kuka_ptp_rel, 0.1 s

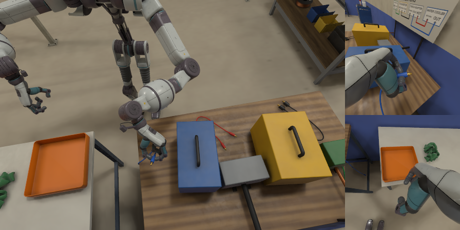R joints 90 67 -83 115 80 -74 70, 590 -265 285, -32 34 -88, 89 -22 -41, 30, tips 24 23 134, 24 93 136, 9 54 93. L joints 55 38 -38 94 5 -98 128, 837 391 283, 66 -2 -75, 3 -100 5, 2, tips 23 -41 133, 27 -71 135, 9 -56 78. Torso joints 560. Base. Camera 1042 559 1148, -46 -12 -88, -14 99 -6

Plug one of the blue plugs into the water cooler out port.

R: PTP_REL {A1 -0.06, A2 -0.01, A3 -0.04, A4 -0.03, A5 -0.01, A6 0.03, A7 -0.01}
L: PTP_REL {A1 -0.63, A2 -0.99, A3 -0.47, A4 -1.58, A5 -0.42, A6 -0.07, A7 0.95}
L: GRIP(0.0)
